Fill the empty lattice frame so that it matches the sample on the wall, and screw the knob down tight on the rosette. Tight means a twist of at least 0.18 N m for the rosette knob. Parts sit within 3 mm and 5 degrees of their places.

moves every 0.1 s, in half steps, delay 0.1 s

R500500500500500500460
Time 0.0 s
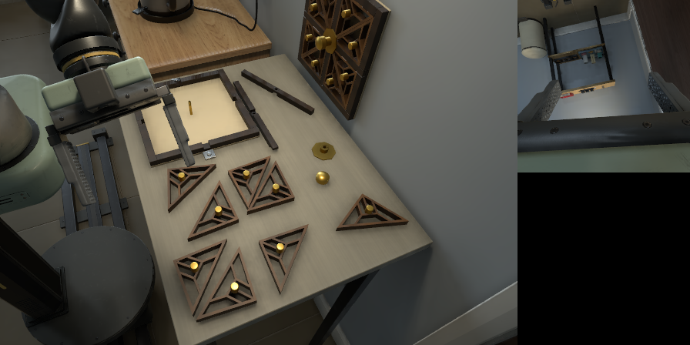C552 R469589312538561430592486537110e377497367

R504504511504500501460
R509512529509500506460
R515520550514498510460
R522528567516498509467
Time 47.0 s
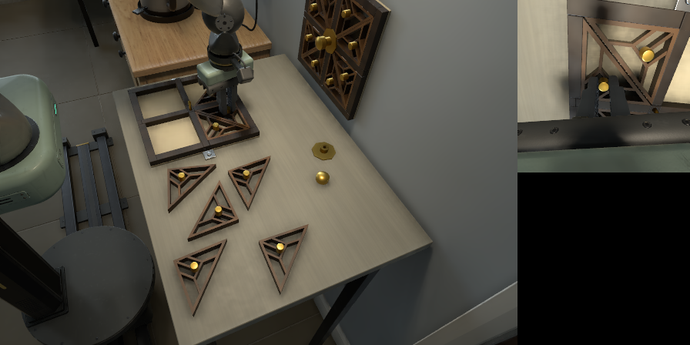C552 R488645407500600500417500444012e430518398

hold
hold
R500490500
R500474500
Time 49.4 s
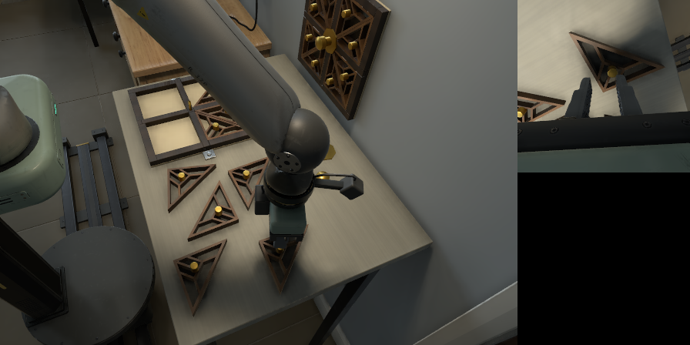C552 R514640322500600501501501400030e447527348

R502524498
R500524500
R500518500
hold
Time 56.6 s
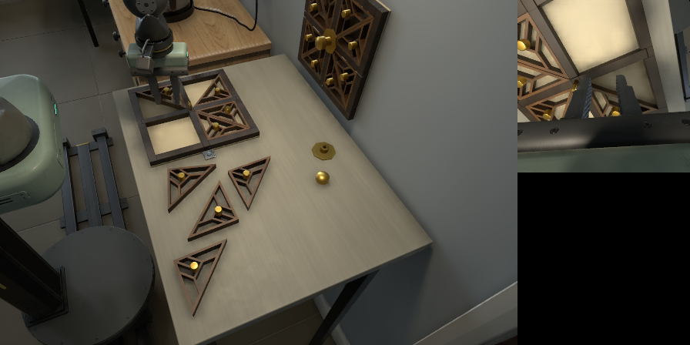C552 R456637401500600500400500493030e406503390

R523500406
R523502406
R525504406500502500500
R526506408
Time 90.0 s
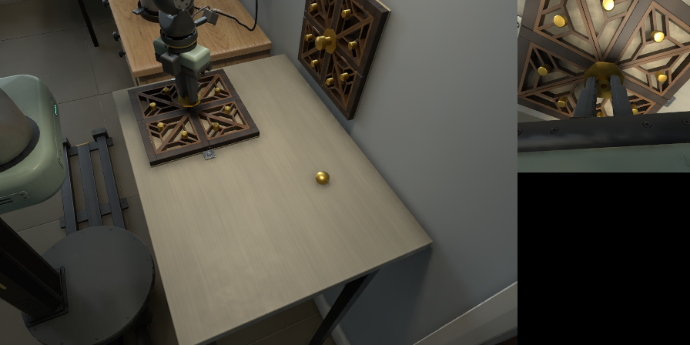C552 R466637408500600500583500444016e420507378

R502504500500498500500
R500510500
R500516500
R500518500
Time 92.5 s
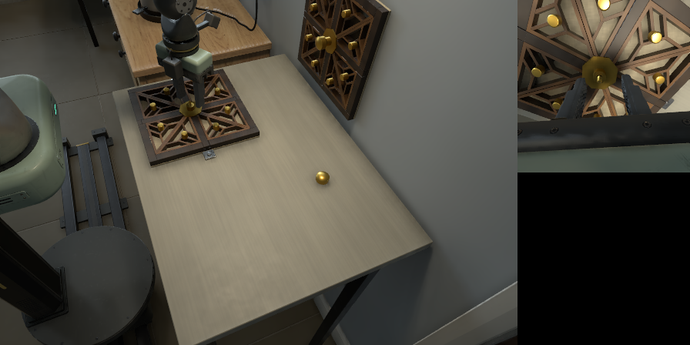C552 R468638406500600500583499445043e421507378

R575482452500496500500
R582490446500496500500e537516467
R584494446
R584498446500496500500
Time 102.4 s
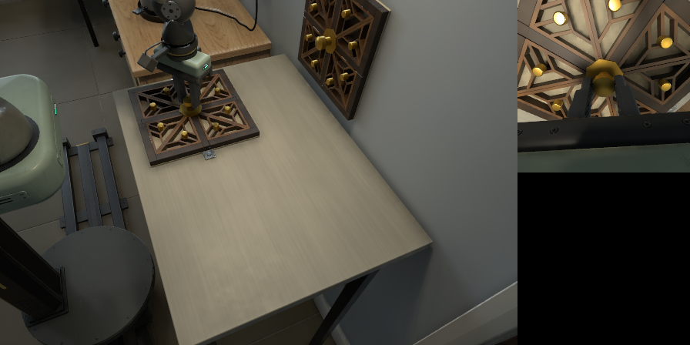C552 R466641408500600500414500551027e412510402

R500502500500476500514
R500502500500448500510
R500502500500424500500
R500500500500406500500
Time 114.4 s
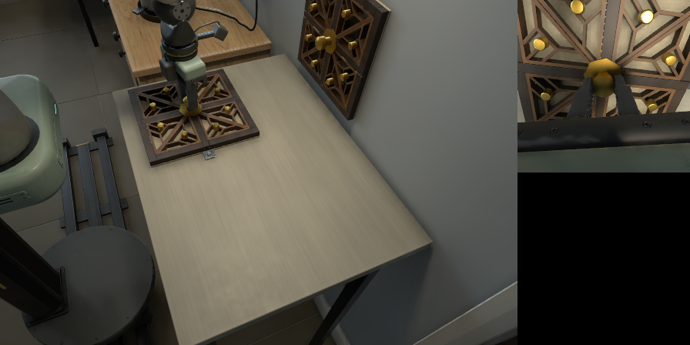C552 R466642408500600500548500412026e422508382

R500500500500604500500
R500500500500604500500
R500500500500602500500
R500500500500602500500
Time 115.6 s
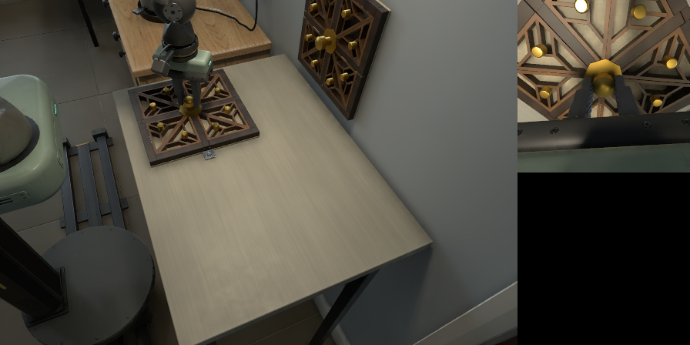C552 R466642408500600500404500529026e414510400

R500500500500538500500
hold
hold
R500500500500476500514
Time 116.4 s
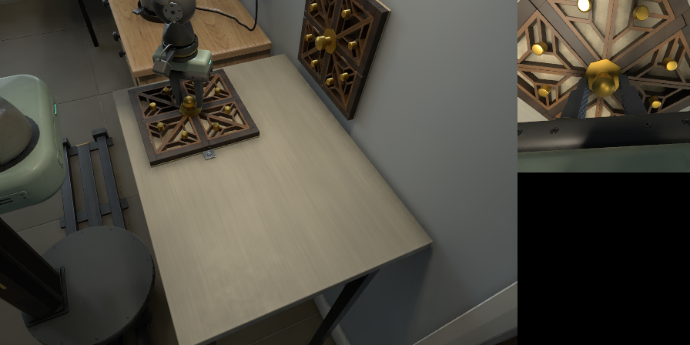C552 R466642408500600500402500518037e414510400

R500500500500396500500
R500500500500398500500
R500500500500398500500
R500500500500396500500
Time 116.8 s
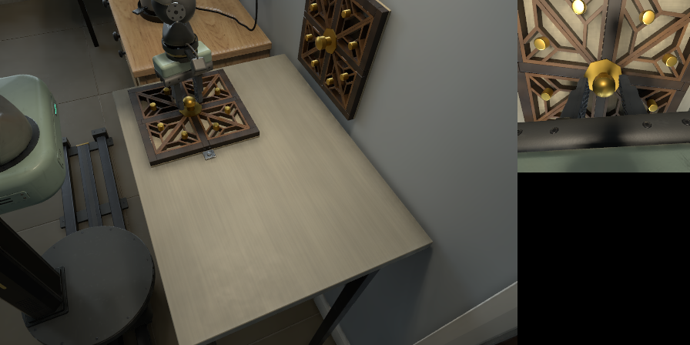C552 R466642408500600500424500435037e416509394

R500500500500398500500
R500500500500398500500
R500500500500398502500
R500500500500398502500
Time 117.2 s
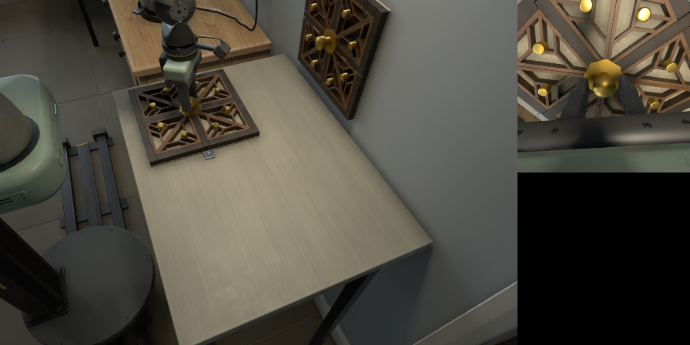C552 R466642408500600500494500400037e419508388

R500500500500396500500
R500500500500396500500
R500500498500398500500
R500500498500398500500
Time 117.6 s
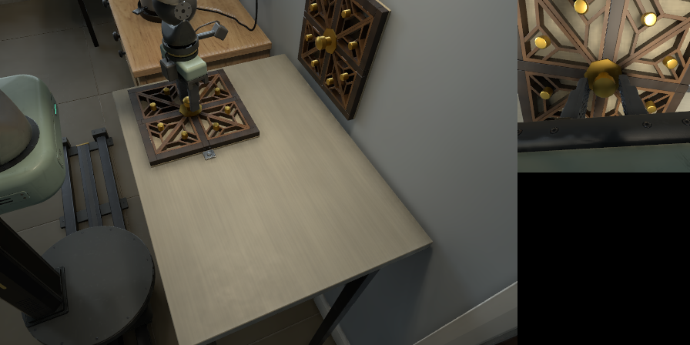C552 R466642408500600500567500426037e422508382

R500500500500396500500
R500500502500398500500e517504468
R500500500500398500500
R500500498500398500500
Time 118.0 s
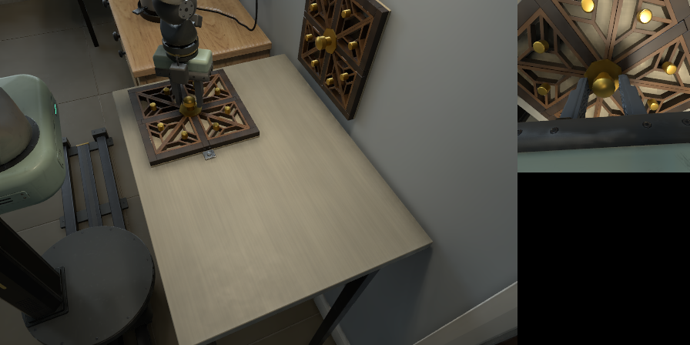C552 R466642408500600500600500496037e425509376

R500500500500396500500
R500500500500398500500
R500500500500398500500
R500500500500398500500
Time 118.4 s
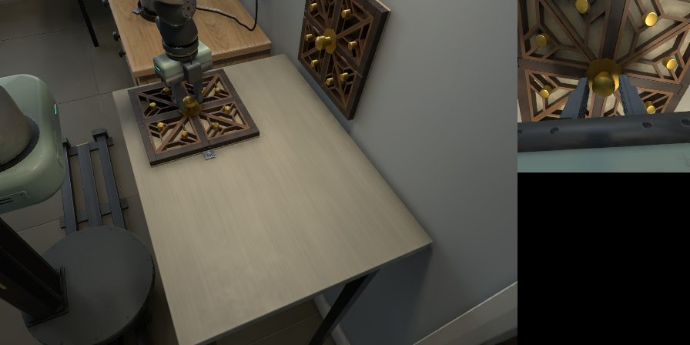C552 R466642408500600499573500569037e428510370

R500500500500398500500
R500500500500396500500
R500502500500400502500
R500500500500414502500
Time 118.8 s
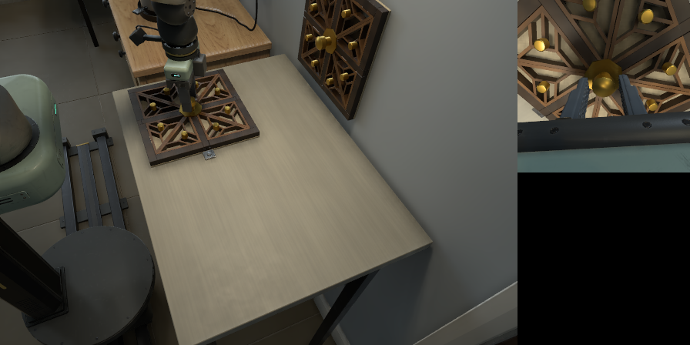C552 R466642408500600499502501600037e432512363

R500500500502434500500
R500500500502464500500
R500500500500488500500
hold
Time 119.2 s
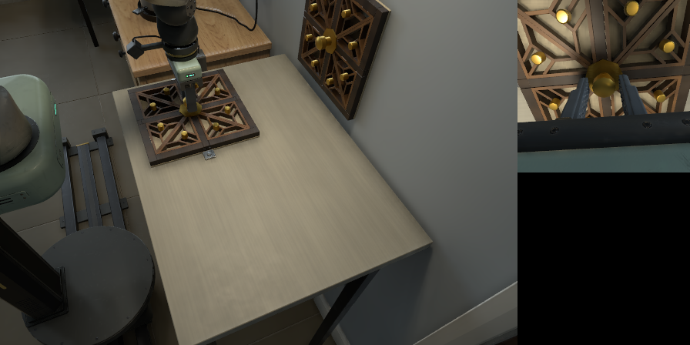C552 R466642408500600500462500592037e434515357

hold
R500500500500524500463
R500502500500552500500
R500500500500576500500
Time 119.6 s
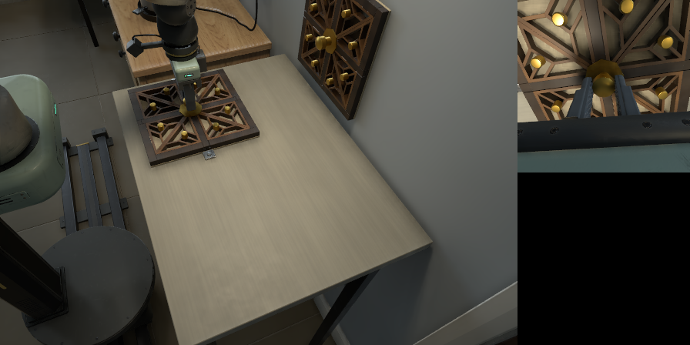C552 R466642408500600500468500595027e434514358

R500500500500594500500
R500500500500602500500
R500500500500604500500
R500500500500602500500
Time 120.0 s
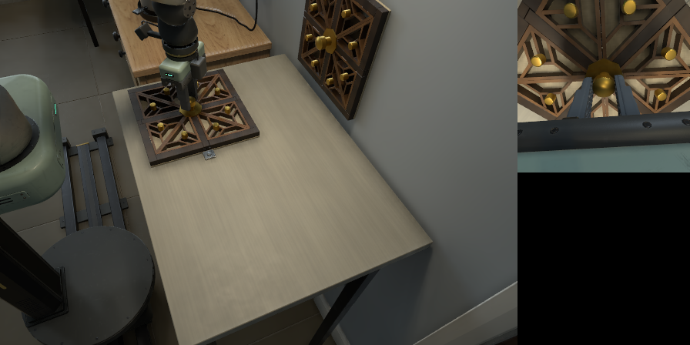C552 R466642408500600500544500590026e431512365

R500500500500602500500
R500500500500602500500
R500500500500604500500
R500500500500604500500
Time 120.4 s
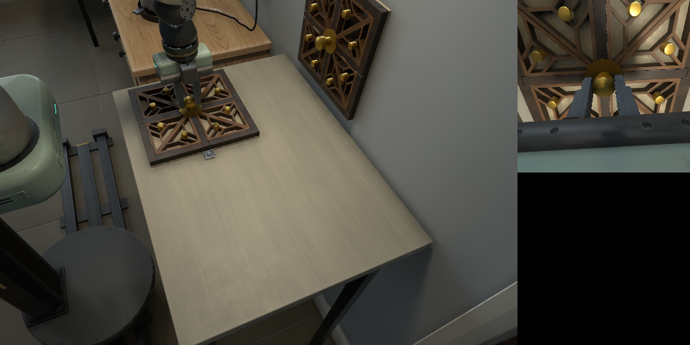C552 R466642408500600500591500541026e427510372

R500502500498602500500
R500500500498602500500
R500500500500604500500
R500500500500604500500
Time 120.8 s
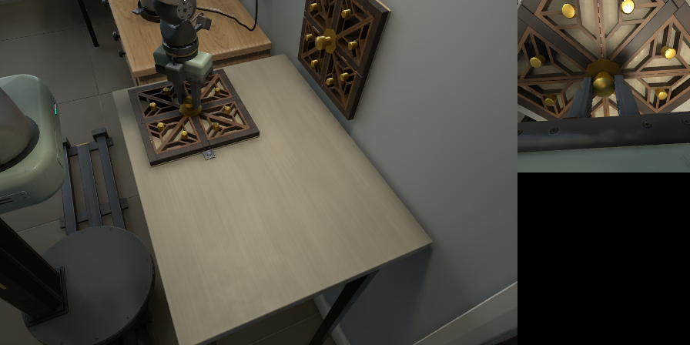C552 R466642408500600500589500454026e424509378

R500500500500602500500
R500500500500602500500
R500500500500602500500
R500500500500604500500
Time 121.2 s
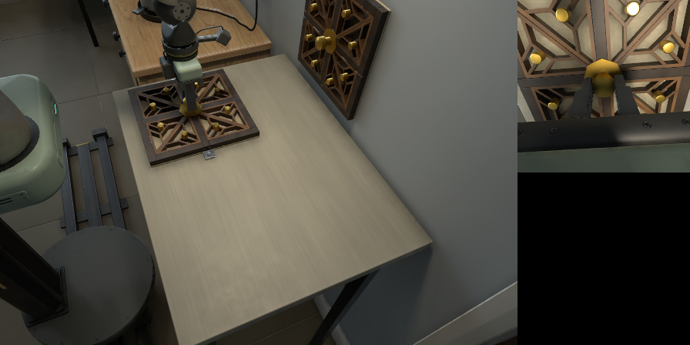C552 R466642408500600500530500404026e421508384

R500500500500604500500
R500500500500602500500
R500500500500602500500
R500500500500604500500
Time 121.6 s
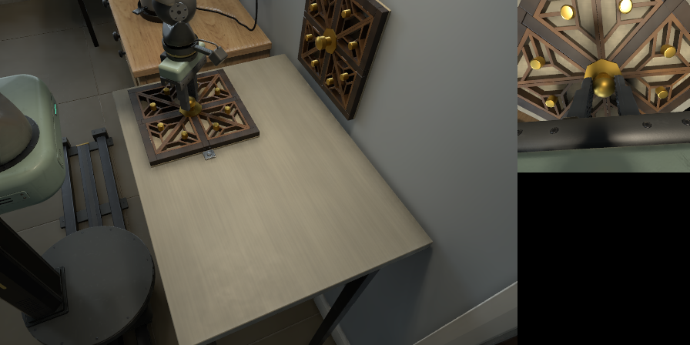C552 R466642408500600500452500412026e419508390

R500500500500604500500
R500500500500602500500
R500500500500602500500
R500500500500604500500
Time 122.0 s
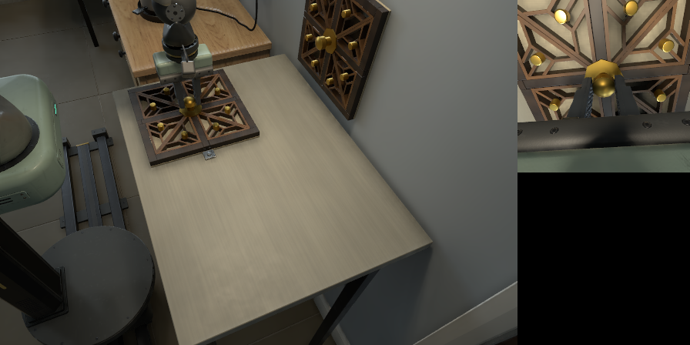C552 R466642408500600501404500473026e416509395

R500500500500600500500
R500500500498586500500
R500500500498566500500
R500500500500536500500
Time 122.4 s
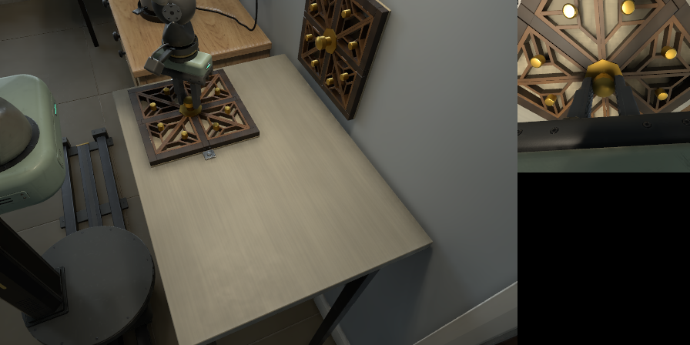C552 R466642408500600500409500542026e413510401

R500500500500512500500
hold
hold
R500500500500476500515
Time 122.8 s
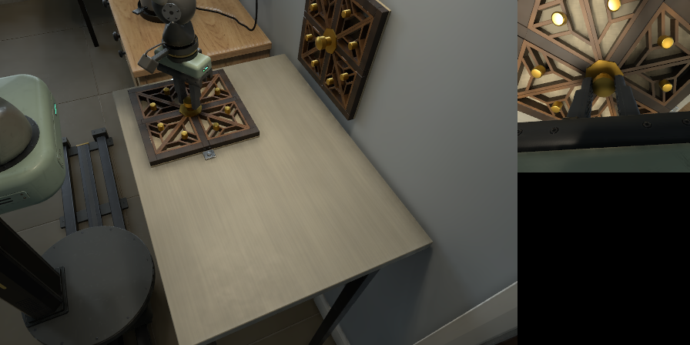C552 R466642408500600500414500551026e413510403

R500500500500448500511
R500500500500424500500
R500500500500406500500
R500500500500398500500
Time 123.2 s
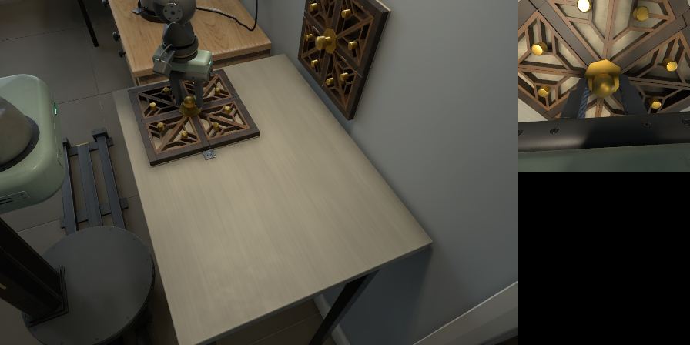C552 R466642408500600500400500508037e414510400

R500500500500398500500
R500500500500398500500
R500500500500398500500
R500500500500396500500
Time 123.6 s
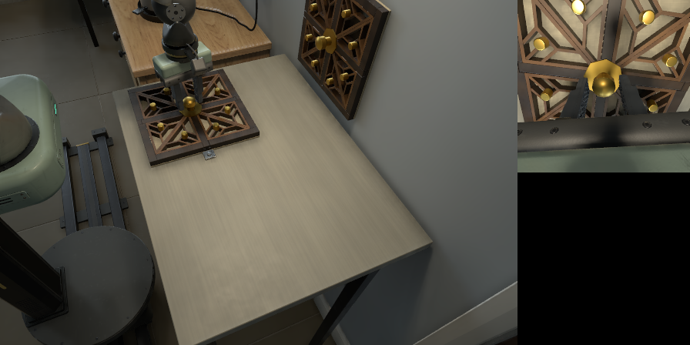C552 R466642408500600500424500435037e417509394

R500500500500396502500
R500500500500398502500
R500500500500398500500
R500500500500398500500
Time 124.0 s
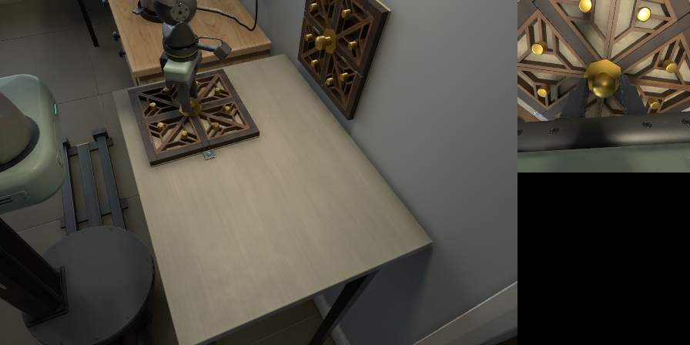C552 R466642408500600500494500400037e420508388

R500500500500398500500
R500500500500398500500
R500500500500396500500
R500500500500396500500e516504467
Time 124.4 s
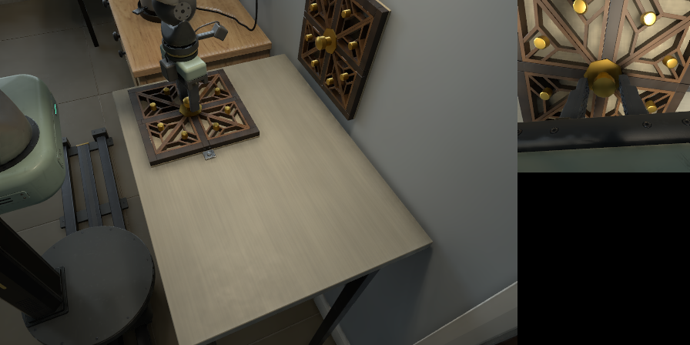C552 R466642408500600500567500426037e422508383

R500500500500398500500
R500500498500398500500
R500500500500398500500
R500500500500398500500
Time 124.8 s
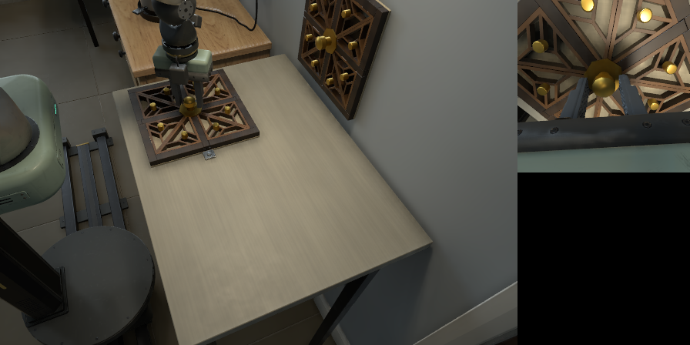C552 R466642408500600500600500496037e425509376

R500500500500396500500
R500500500500398500500
R500500500500398500500
R500502500500396500500
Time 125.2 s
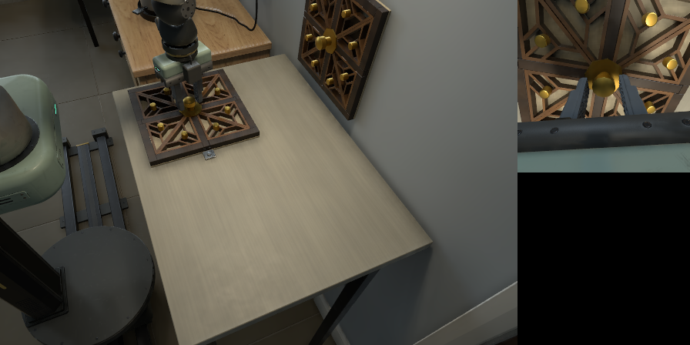C552 R466642408500600500573500569037e428510370

R500500500500396500500
R500500500500398500500
R500500500500402500500
R500500500500414500500
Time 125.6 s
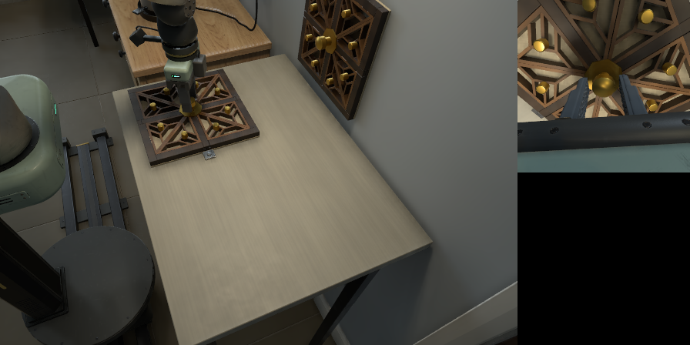C552 R466642408501600500502500600037e432513363

R500500500500434500500
R500500500500464500500
hold
hold
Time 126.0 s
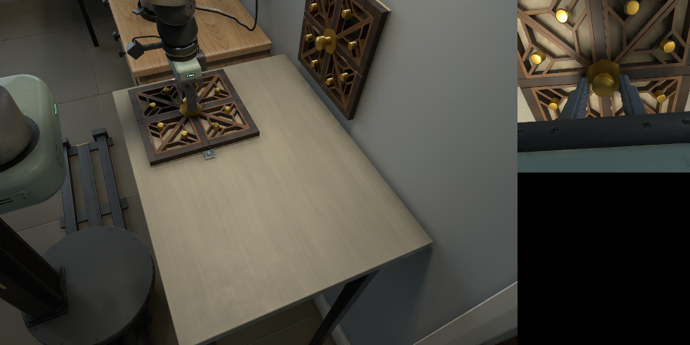C552 R466642408501600500462501593037e434515358

R500500500500524502463
R500500500500550500500
R500500500500576500500
R500500500500596500500
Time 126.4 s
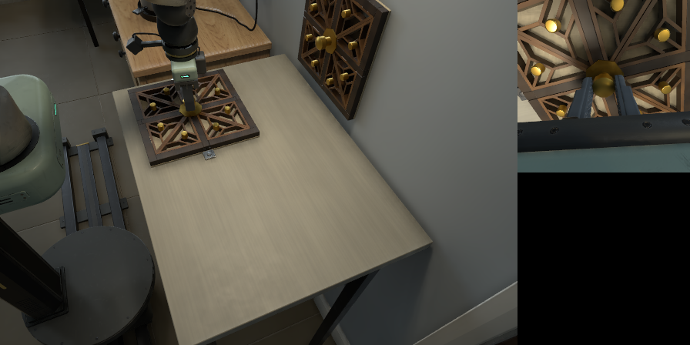C552 R466642408500600500487500599027e434514359

R500500500500606500500
R500500500500608500500
R500500500500606500500
R500500500500606500500
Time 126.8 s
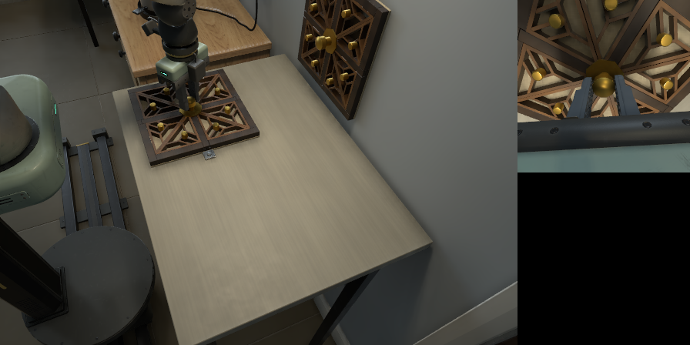C552 R466642408500600500563500578026e430511367

R500500500500606500500
R500500500500606500500
R500500500500606500500
R500500500498606500500
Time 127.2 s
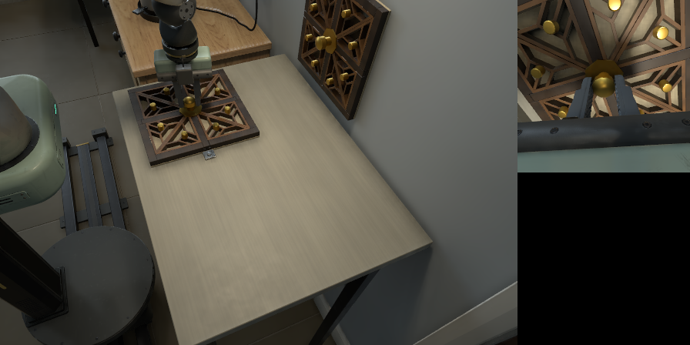C552 R466642408500600500600500507026e426509374

R500500500500606500500
R500500500500606500500
R500500500500606500500
R500500500500606500500
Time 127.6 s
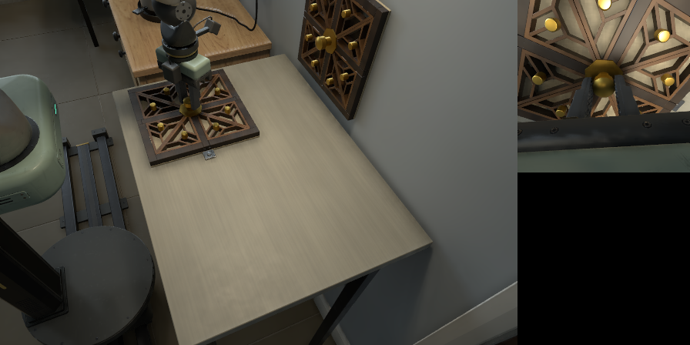C552 R466642408500600500573500432026e423509380

R500500500500606500500
R500500500500606500500
R500500500500606500500
R500500500500608500500
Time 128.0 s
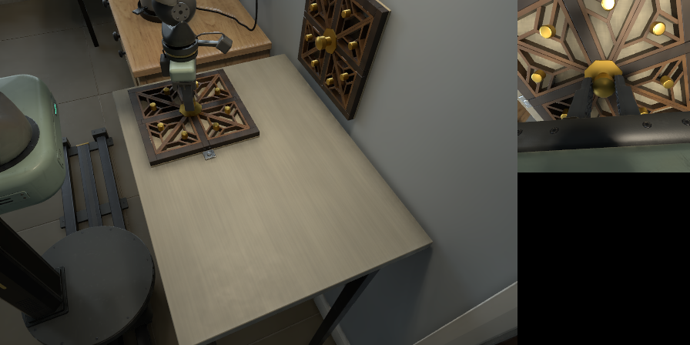C552 R466642408500600500510500401026e420508386

R500500500500608500500
R500500500500606500500
R500500500500606500500
R500500500500606500500
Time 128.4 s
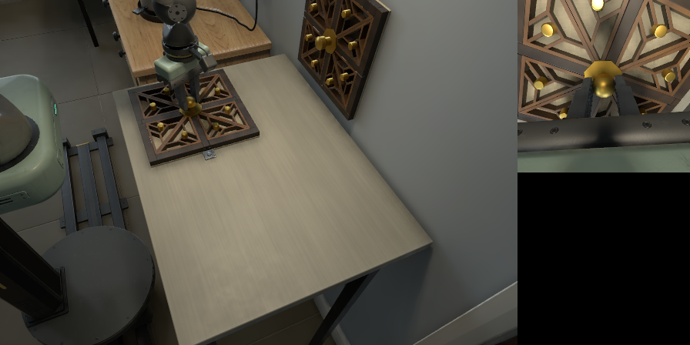C552 R466642408500600500426500433026e418509392

R500500500500606500500
R500500500500604500500
R500500500500588500500
R500502500500568500500
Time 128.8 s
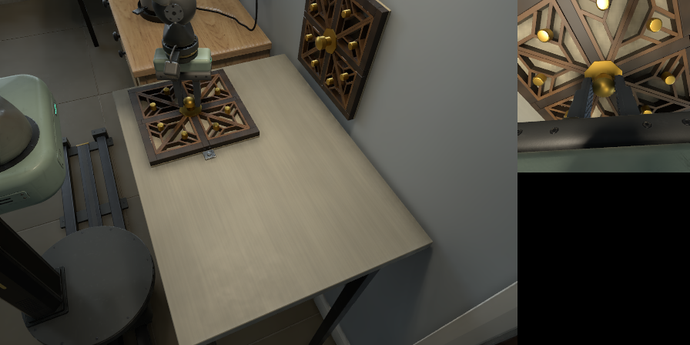C552 R466642408500600500400500504026e415509398

R500502500500540500500
hold
hold
R500502500500516500500
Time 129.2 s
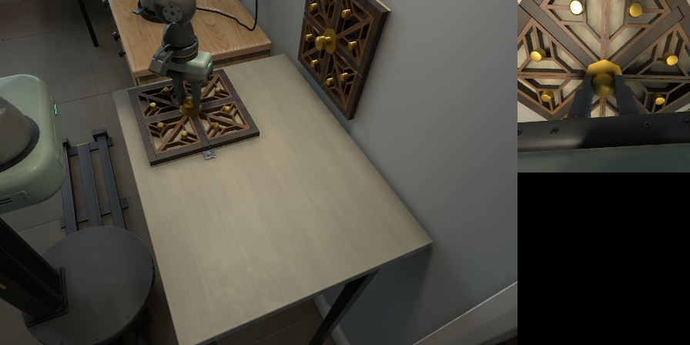C552 R466642408500600500404500527026e414510401

R500502500500530500500
R500500500500534500500
R500500500500532500500
R500500500500522500500
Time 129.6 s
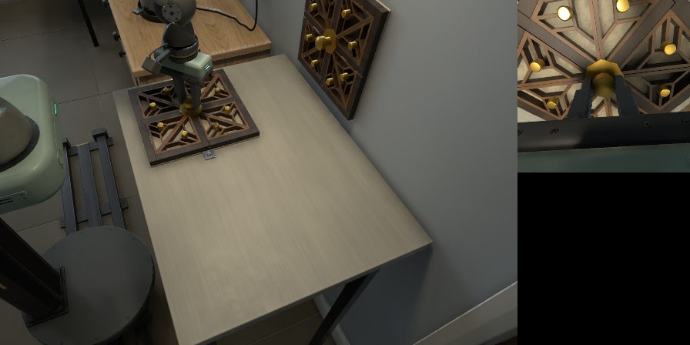C552 R466642408500600500411500545027e413510402

hold
hold
R500502500500480500515
R500502500500456500510
